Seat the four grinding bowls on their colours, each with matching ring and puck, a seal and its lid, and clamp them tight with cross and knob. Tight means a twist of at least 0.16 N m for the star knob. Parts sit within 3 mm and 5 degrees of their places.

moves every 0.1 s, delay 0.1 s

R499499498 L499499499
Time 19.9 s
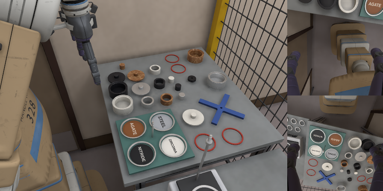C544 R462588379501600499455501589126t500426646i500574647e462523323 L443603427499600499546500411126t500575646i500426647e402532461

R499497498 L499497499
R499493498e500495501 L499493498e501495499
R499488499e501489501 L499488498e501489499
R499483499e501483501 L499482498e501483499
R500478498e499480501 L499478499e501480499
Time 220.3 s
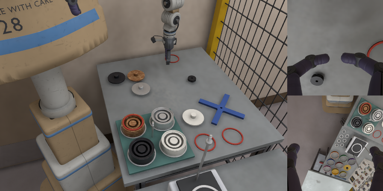C544 R457536339500600499578501562126t500426646i500574647e402472330 L535665493500600500500500600019t500518630i500483631e534538485

L519503532501495500500
L517504529501496500500
L514508524500496499500e497525497
L511512520500496499500
L506514513
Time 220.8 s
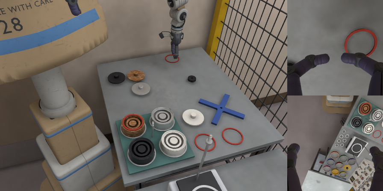C544 R457537339499600499578501562126t500426646i500574647e402472330 L545668509500600500491500600019t500518630i500483631e534547483

L504515507
L501513504
L500511502
L500508500
L499505500
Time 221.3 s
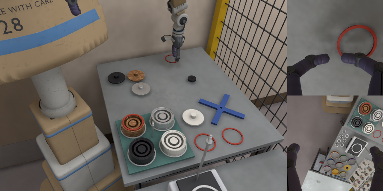C544 R457536339499600499578501562126t500426646i500574647e402472330 L548676513500600500489500599019t500518630i500483631e530560482

L498502500
hold
hold
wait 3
L499498499
hold
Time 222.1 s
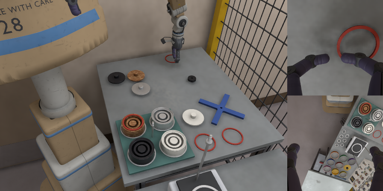C544 R457536339499600499578501562126t500426646i500574647e402472330 L548678513500600500489500599019t500518630i500483631e529562482

L499498499
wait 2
L497499501
L494501503
L494504503
L495506503
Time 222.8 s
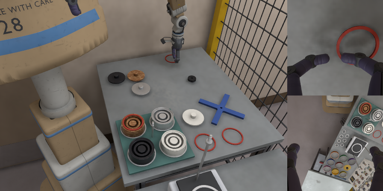C544 R457537339499600499578501562126t500426646i500574647e402472330 L547678513500600500489500599019t500518630i500483631e529563482

L496506502
L497505500
L498504499
L499503499
L498503499
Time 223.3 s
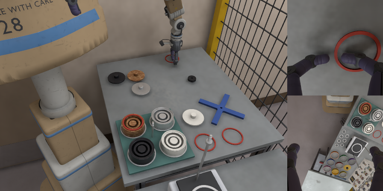C544 R457536339499600499578501562126t500426646i500574647e402472330 L546682514500600500489500599019t500518630i500483631e525568483

L498502499
hold
hold
hold
Lt500494500i500505500
hold
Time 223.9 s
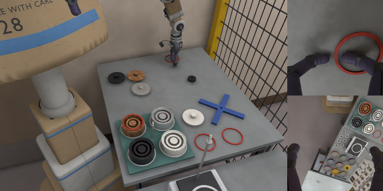C544 R457537339499600499578501562126t500426646i500574647e402472330 L546684514500600500489500599018t500518630i500483631e524570483

Lt500494500i500505500
Lt500496500i500505500
Lt500497500i500505500
Lt500497500i500505500
Lt500496500i500505500
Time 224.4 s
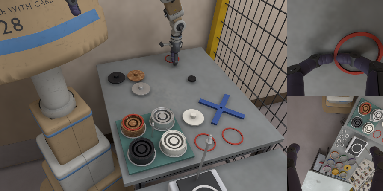C544 R457537339499600499578501562126t500426646i500574647e402472330 L546684514501600500489500599003t500510630i500491631e524570483

Lt500496500i500505500
Lt500500499i500502498
Lt500498497i500505496
hold
Lt500497498i500505497
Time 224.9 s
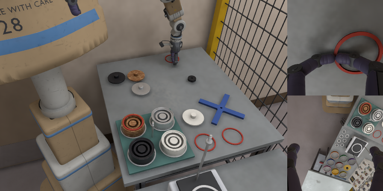C544 R457537339499600499578501562126t500426646i500574647e402472330 L546683514501600500489500599000t500509630i500493630e524569483

hold
L499497500
L499495500
L499492499
L498490499
L498489499
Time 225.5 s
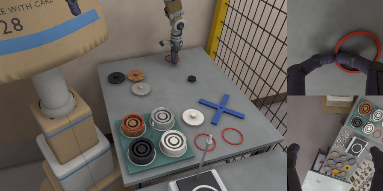C544 R457536339499600499578501562126t500426646i500574647e402472330 L546682514501600500489500599000t500509630i500493630e525568483

L498488500
L498488500500499500500
L498489500
L499491500
hold
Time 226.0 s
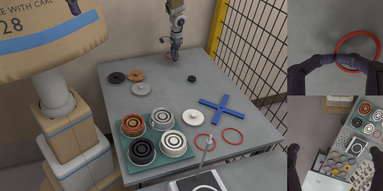C544 R457536339499600499578501562126t500426646i500574647e402472330 L546677514501600500488500599000t500509630i500493630e529561483

hold
L498498500
hold
L498496500
L499494500
L499492500
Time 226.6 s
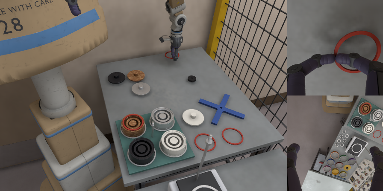C544 R457536339499600499578501562126t500426646i500574647e402472330 L546676514501600500488500599000t500509630i500493630e529560483

L499489499
L499485499
L498481498
L498479498
L499477495
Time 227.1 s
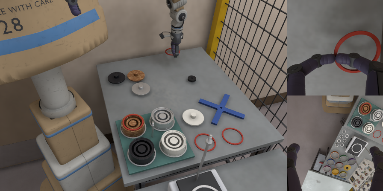C544 R457537339499600499578501562126t500426646i500574647e402472330 L546670514501600500488500599000t500509630i500493630e532553484

L498480489500498500500
L496484480500497500500
L495489472499496501500
L495493467499495501500
L495496464500495501500
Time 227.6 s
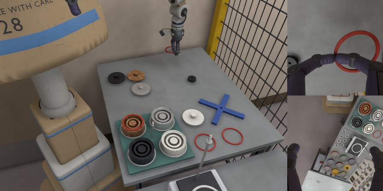C544 R457537339499600499578501562126t500426646i500574647e402472330 L545662505501600500483500599000t500509630i500493630e534539485

L494497461500495500500
L493497460500494500500
L493498459500494500500
L492498458500494500500
L492498459499494500500
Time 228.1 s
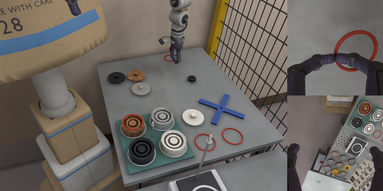C544 R457537339499600499578501562126t500426646i500574647e402472330 L542661484501600501473500596000t500509630i500493630e534534485

L491497458499494501500
L491497457500494501500
L492497458500494500500
L493497459500494500500
L493498459500494500500
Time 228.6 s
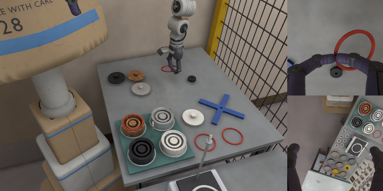C544 R457536339499600499578501562126t500426646i500574647e402472330 L538661462500600500463500593000t500509630i500493630e536537483

L493498459500494500500
L493498460500494500500
L492498459500494500500
L492498460500494500500e510519479
L493498461500494500500t500496497i500504499
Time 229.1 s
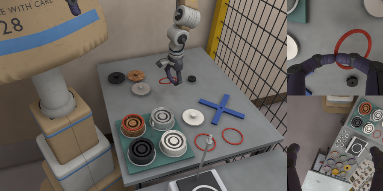C544 R457536339499600499578501562126t500426646i500574647e402472330 L535660441500600500453500588000t500509630i500494630e539545477

L494497462500494500500
L493498465501495500500
L494498466501495500500
L494499468500495500500
L494499470500495500500
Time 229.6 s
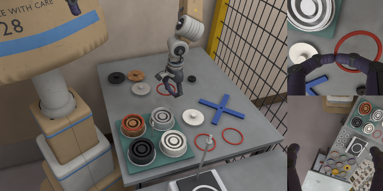C544 R457536339499600499578501562126t500426646i500574647e402473331 L532660423500600500444500583000t500509630i500493631e544554464

L495498471500496499500
L495497473500496499500
L496497474500496500500
L495498476500497500500
L495498478500497500500
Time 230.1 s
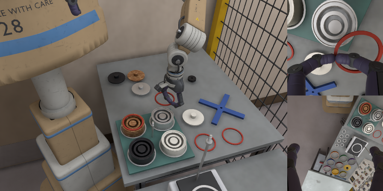C544 R457536339499600499578501562126t500426646i500574647e402473331 L530660408500600500438500579000t500509630i500493631e545560452

L496498480500497500500
L496498482500497500500
L497500483500498499500
L497502486500498499500
L497504489
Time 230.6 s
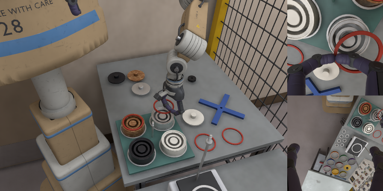C544 R457536339499600499578501562126t500426646i500574647e402473331 L529660399501600500435500576000t500509630i500493631e545564443

L497506493500499500500
L497508496500499500500
L498507499
L498505500
L498503500
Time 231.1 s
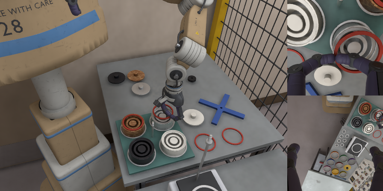C544 R457536339499600499578501562126t500426646i500574647e402473331 L528664396500600500433500574000t500509630i500493631e544567439

L498501500
hold
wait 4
L499499501
Lt500497499i500505497
hold
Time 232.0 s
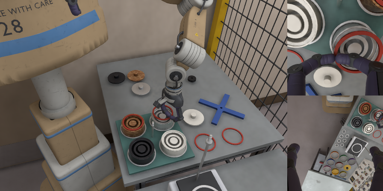C544 R457536339499600499578501562126t500426646i500574647e402473331 L528665396500600500433500575000t500509630i500493631e543567439

L498498500
hold
hold
L498500500
L498501500
L498503500
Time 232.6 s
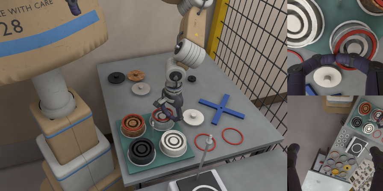C544 R457536339499600499578501562126t500426646i500574647e402473331 L528665396500600500433500575000t500509630i500493631e543567439

L499503500
L499504500
L499503500
L498503500
L498502501
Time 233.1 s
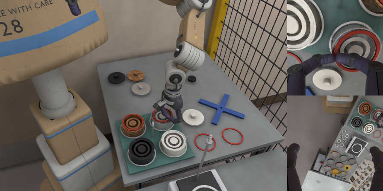C544 R457536339499600499578501562126t500426646i500574647e402473331 L528668396500600500433500575000t500509630i500493631e543569438

L498502501
L499501500
hold
hold
hold
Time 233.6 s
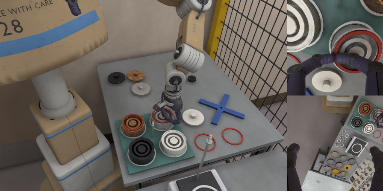C544 R457536339499600499578501562126t500426646i500574647e402473331 L528669396500600500433500575000t500508630i500493631e542570438

Lt500498499i500503498
Lt500500499i500501500
Lt500502500i500498500
Lt500505500i500495500
Lt500509500i500490500
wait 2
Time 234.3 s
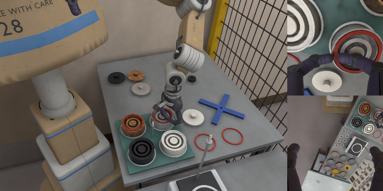C544 R457536339499600499578501562126t500426646i500574647e402473331 L528669396500600500433500575011t500515630i500487631e542569438

hold
hold
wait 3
L498495500
L499492500
L502488500500502500500
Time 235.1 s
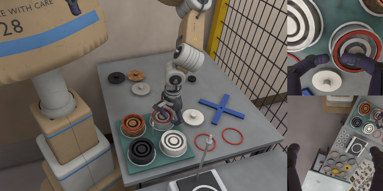C544 R457536339499600499578501562126t500426646i500574647e402473331 L528668396500600500433500575018t500518630i500483631e542569438

L504487500500504500500
L507489499500507500500
L510493498500510500500
L513496498501513500500
L514498497500514500500
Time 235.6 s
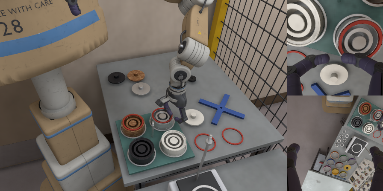C544 R457536339499600499578501562126t500426646i500574647e402473331 L532664395500600500443500582018t500518630i500483631e544566439

L517498496500516500500
L519498496500518500500
L519499496500518499500
L519499496500519499500
L519498496500519500500
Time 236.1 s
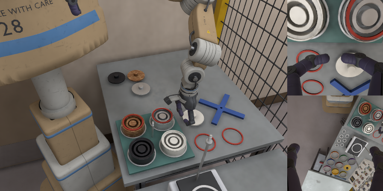C544 R457536339499600499578501562126t500426646i500574647e402473331 L542664393500600500470500595018t500518630i500483631e545564437

L520498495500518500500e502492490
L520498496500518499500
L521498495500519499500
L519499496500518500500
L519499496500517500500
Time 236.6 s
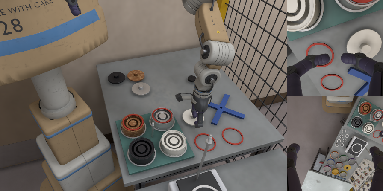C544 R457536339499600499578501562126t500426646i500574647e402472330 L553664390500600500503500600018t500518630i500483631e546561433

L518499497500516499500
L517501497500515499500
L514503497500514500500
L513506497500513500500
L511510498499511499500
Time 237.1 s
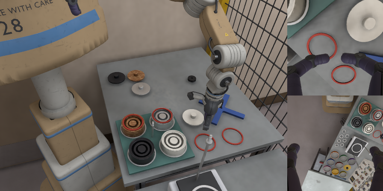C544 R457536339499600499578501562126t500426646i500574647e402472330 L562666387500600500531500595018t500518630i500483631e546560427

L509513499500510499500
L505515500500507499500
L502516499500504499500
L500514500
L499511501
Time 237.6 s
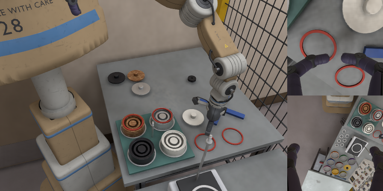C544 R457536339499600499578501562126t500426646i500574647e402472330 L566674386500600500543500590018t500518630i500483631e542565420

L498508501
L498505501
hold
L498499500
hold
